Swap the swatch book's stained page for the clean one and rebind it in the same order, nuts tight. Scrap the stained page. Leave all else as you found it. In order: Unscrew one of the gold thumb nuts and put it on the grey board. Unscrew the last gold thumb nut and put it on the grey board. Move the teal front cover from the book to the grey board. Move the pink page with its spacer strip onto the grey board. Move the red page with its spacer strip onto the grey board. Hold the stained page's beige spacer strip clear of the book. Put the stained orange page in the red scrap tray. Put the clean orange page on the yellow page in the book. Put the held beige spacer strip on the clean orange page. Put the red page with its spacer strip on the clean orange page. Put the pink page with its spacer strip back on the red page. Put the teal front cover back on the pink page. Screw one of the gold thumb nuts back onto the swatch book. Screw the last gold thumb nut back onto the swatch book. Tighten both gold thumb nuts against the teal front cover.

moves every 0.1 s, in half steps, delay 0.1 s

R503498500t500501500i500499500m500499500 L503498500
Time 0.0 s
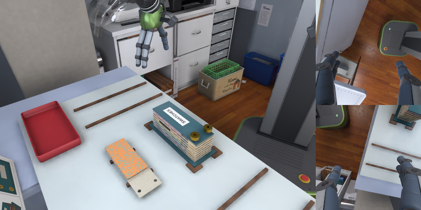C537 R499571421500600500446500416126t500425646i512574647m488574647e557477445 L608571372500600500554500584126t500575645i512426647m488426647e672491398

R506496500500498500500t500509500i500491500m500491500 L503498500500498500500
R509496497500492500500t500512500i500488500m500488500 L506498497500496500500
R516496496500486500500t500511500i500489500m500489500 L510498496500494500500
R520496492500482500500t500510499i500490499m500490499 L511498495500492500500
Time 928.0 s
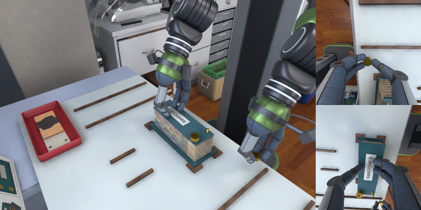C537 R510584365500600500569500572020t500481646i512518647m488518646e534495457 L554593333502600501414502449012t500515645i512486646m488486646e609500409

L494454506
L494452506500502500500
L491452508501506501500
L486456511501512501500
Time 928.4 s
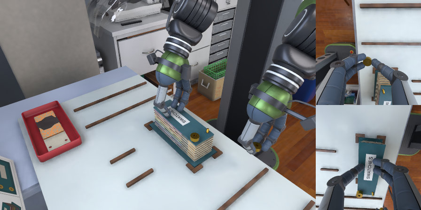C537 R510584365500600500569500572020t500481646i512518647m488518646e534495457 L553585334502600501414502449012t500515645i512486646m488486646e610500412

L477462517500514500500
L469470519500516500500
L461482523500516500500
L457490525500516503500
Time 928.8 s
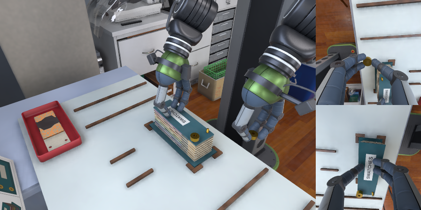C537 R510584365500600500569500572020t500481646i512518647m488518646e534495457 L550579336502600501410502456012t500515645i512486646m488486646e612500412

L457494528501516501500
L459496526500514500500
L459498526500514500500
L458500529500516500500
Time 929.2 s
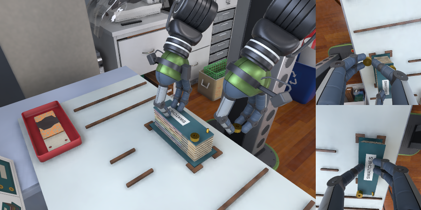C537 R510584365500600500569500572020t500481646i512518647m488518646e534495457 L542577340502600501406502465012t500515645i512486646m488486646e612500410

L459498526501516501500
L460498525500514503500
L466498522500512503500
L473502521500510500500
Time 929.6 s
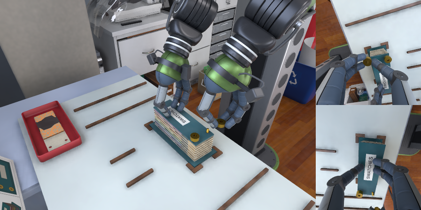C537 R510584365500600500569500572020t500481646i512518647m488518646e534495457 L534577344501600501404502474012t500515645i512486646m488486646e611500407

L480508514500510500500
L487514510500508500500
L493516504
L497514503
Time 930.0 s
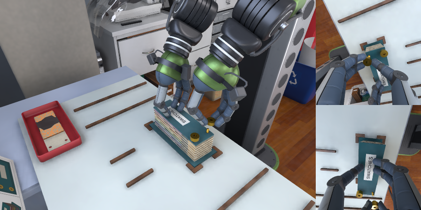C537 R510584365500600500569500572020t500481646i512518647m488518646e534495457 L530579347502600500402502480012t500515645i512486646m488486646e609501405

hold
hold
hold
L501502501
L500504503
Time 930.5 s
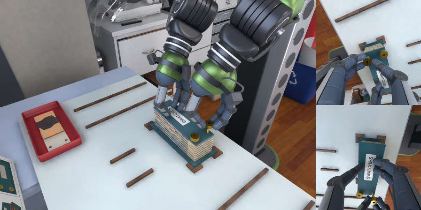C537 R510584365500600500569500572020t500481646i512518647m488518646e534495457 L530581347501600501402501480012t500515645i512486646m488486646e609501405

L500504503
L500504503
L500504503
L500506503
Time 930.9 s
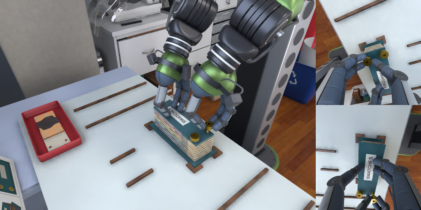C537 R510584365500600500569500572020t500481646i512518647m488518646e534495457 L530582347501600501402501480012t500515645i512486646m488486646e608501405

hold
hold
hold
hold
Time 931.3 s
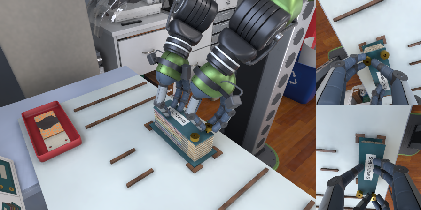C537 R510584365500600500569500572020t500481646i512518647m488518646e534495457 L529583347501600500402501480010t500514645i512487646m488487646e608501405

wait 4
R500502503 L499498501
R500504503 L499500501
R501506501
R501504501
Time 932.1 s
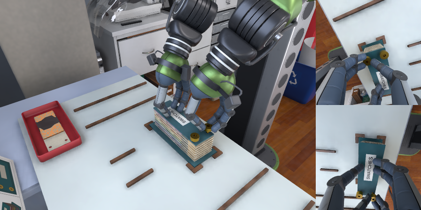C537 R510584365500600500569500572020t500481646i512518647m488518646e534495457 L529583347501600501402501480009t500513644i512487646m488488646e608501404

R501504501 L499500501t500499500
R500506503
hold
hold
L501500501
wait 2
Lt500499500
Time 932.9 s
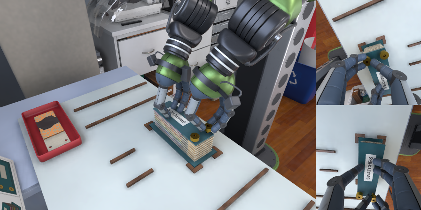C537 R510585365500600500569500572020t500481645i512518647m488518646e534495456 L529583347501600500402501480008t500513644i512487646m488488646e608501404

L500500503500504500500
L500500503500524500500m500501500
L500500503500548500500
L501500501500564500500m500501500
L500500503500570500500i500502500
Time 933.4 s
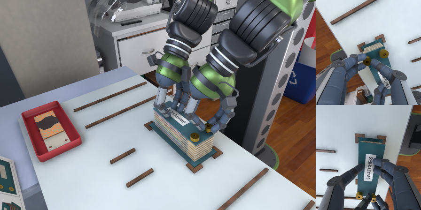C537 R510585365500600500569500572020t500481645i512518647m488518646e534495456 L529583347502600500400502493008t500513645i512487646m488488646e607501403

Ri500501500 L500500503501570501500
L500500503501570501500
Rt500499500 L503500503500570500500i500502499
L501500504500572500500t500498499
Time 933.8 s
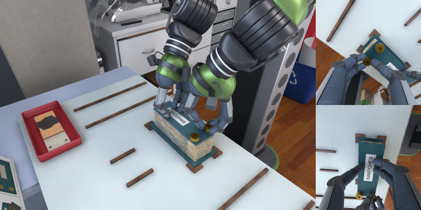C537 R510585365500600500569500572020t500481645i512518646m488518646e534495456 L529584348501600500406501535008t500513645i512487647m488488646e603501400

L501500504500572500500
L501500501501570499500
Rm500501501 L501498501501570499500m500501500
L501498501501570499500
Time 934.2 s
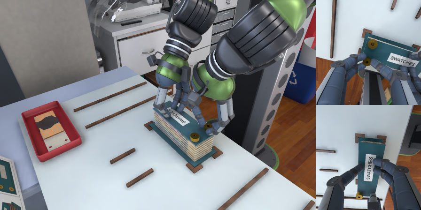C537 R510585365500600500569500572020t500481645i512518646m488518646e534495456 L529584348501600499431501572008t500513644i512487646m488488646e598501395

L501498501500570500500
Rt500499501 L503500503500570500500
L503500503500570500500
L501500501501566499500
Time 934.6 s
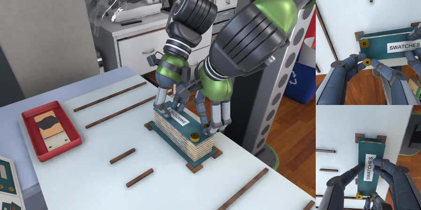C537 R510585365500600500569500572020t500481645i512518646m488518646e534495456 L529584348500600499467501595008t500513644i512487646m488488646e593500390

Ri500500501 L501498501501546499500
hold
hold
hold
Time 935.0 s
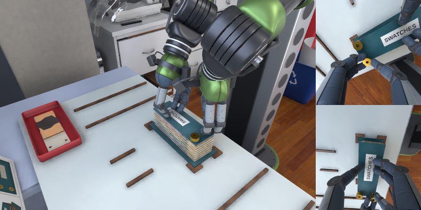C537 R510585365500600500569500572020t500481646i512518647m488518647e534495457 L530584348500600499498501600008t500513644i512487646m488488646e590499387

Lt500499500
Li500501500
Lt500501500i500499500m500499500
Rm500502501 L501500501t500502500i500498500m500498500
Lt500504500i500496500m500496500
Ri500501500 Lt500504500i500496500m500495500
Rt500498500
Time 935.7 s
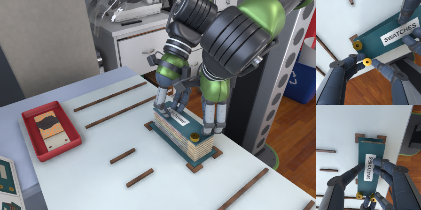C537 R510585365500600500569500572020t500481646i512518647m488518647e534495456 L530584348500600499498501600014t500516645i512484646m488486646e589499387

Lt500502500i500498500m500497500
Rm500502500 L500498503500494500500t500502500m500498500
Rt500499500 L499498501500462500500
L499500501500424500500
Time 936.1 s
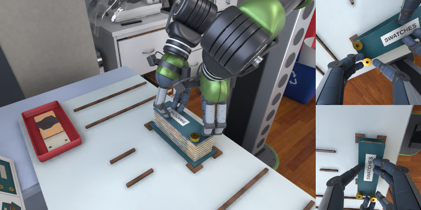C537 R510585365500600500569500572021t500480645i512518646m488518646e534495456 L530584348500600499495501600020t500519645i512482647m488482646e589499387

Rm500502501 L500500500499398501500
L499498501499390501500m500499500
L499498501499388501500
L499498501500386500500
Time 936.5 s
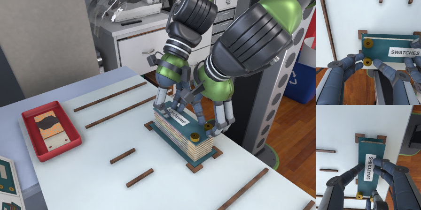C537 R510585365500600500569500572021t500480645i512518646m488518646e534495456 L529584348501600499440501580021t500519645i512481647m488481646e596500392

Ri500500501 L500500500500386500500
Rt500500501 L500500500499388501500
L500500500499388501500
L500498500499394501500
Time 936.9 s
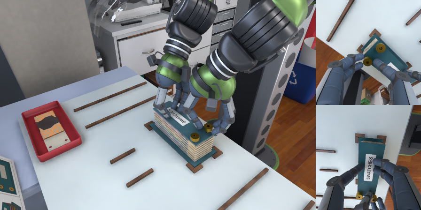C537 R510585365500600500569500572021t500480646i512518647m488518647e534495456 L529584348502600501402502522021t500519645i512481647m488481646e603501400

Rm500502501 L499496499497426503500
hold
hold
L500500503
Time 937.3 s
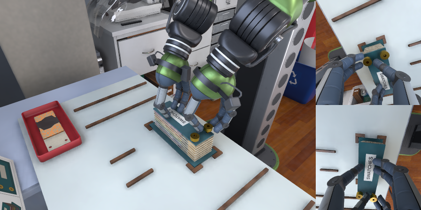C537 R510585365500600500569500572021t500481646i512518647m488518647e534495456 L529584347501600501402501481021t500519645i512481647m488481646e608501404

L500500503500500500500
Rt500500499
Rm500502500 Lt500497500i500504500m500503500
Ri500500499 Li500505500m500504500
Lt500497500i500505500m500504500
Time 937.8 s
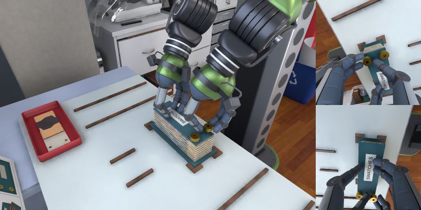C537 R510585365500600500569500572020t500481645i512518647m488518647e534495456 L529584347501600501402501481018t500518645i512483647m488482646e608501404

Lt500497501i500504500m500504500
Lt500497501i500500499m500504501
Rt500500501i500500501 Lt500499500i500502499m500501500
Lt500500499i500503499
Lt500497499i500506499m500503499
L501500501500504500500
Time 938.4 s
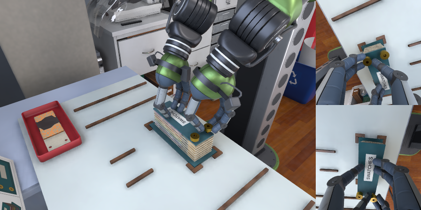C537 R510585365500600500569500572020t500481645i512518646m488519646e534495456 L529584347501600501402501481013t500516645i512485647m488486647e608501404

Rm500501501 L501498501500524500500i500504499
L500498503500546500500
Rt500499500 L500500503500562500500m500501499
Rm500500501 L500500503500570500500
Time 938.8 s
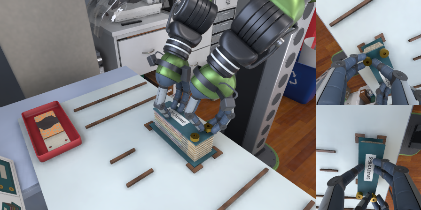C537 R510585365500600500569500572020t500481646i512518647m488519647e534495456 L529584347501600500400501498011t500515646i512486647m488487647e607501404

L500500503500570500500
L500498503500570500500
L501498504500570500500
L501498504500572500500
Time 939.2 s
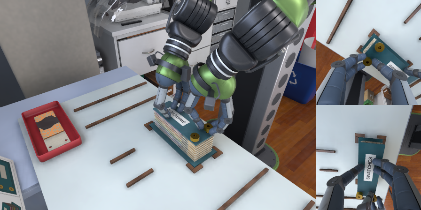C537 R510585365500600500569500572020t500481645i512517647m488518647e534495456 L529584348501600499408501540012t500515646i512486647m488486646e603501400

Ri500501501 L501500504500570500500
L503500503501570499500
L503498503501570499500
L503498503501570499500
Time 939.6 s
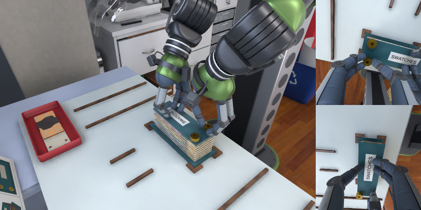C537 R510585365500600500569500572020t500481645i512518647m488518647e534495456 L529584348501600499434501575011t500515646i512486647m488486646e598501395

Ri500502500 L503498503500570500500
L503500503500570500500
L501500501501570499500
L501498501501566499500
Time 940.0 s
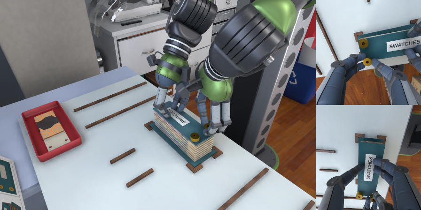C537 R510585365500600500569500572021t500481645i512518647m488518647e534495456 L530584348500600498473502596011t500515646i512486647m488486646e593500390

L501498501501546499500
hold
hold
hold
